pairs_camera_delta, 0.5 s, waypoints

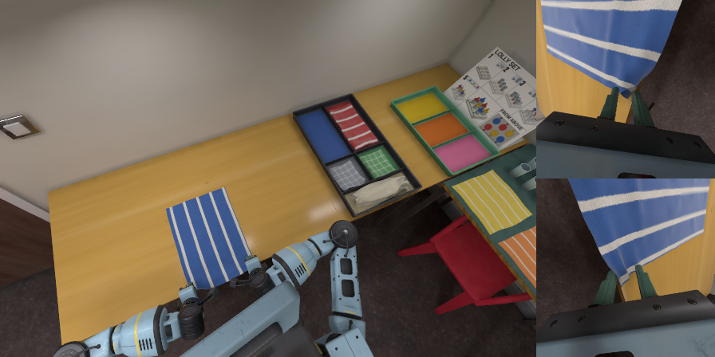R -67 327 1062, -26 -7 96, -31 -94 -16, 34. L -278 406 1011, -26 -7 96, 32 94 16, 24. Base. Camera 1943, 4 -46 -89

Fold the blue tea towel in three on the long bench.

R: position x=+1 y=+6 z=+2 grip=-18 | L: position x=+2 y=+6 z=+2 rotation rx=-0.1 ry=-0.2 rz=+0.1 grip=-12
